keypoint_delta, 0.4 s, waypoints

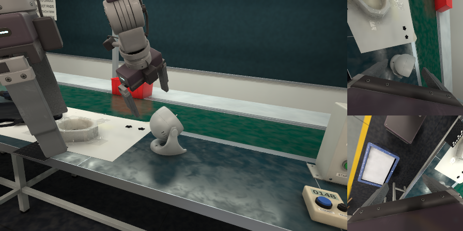R -160 118 292, 19 96 21, -41 -12 90, 110. L -56 151 618, 18 78 59, 63 -55 54, 110. Camera 335, 3 30 95, 100 -9 0

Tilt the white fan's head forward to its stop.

R491500504533492540476493505 L503542502518472502512490534
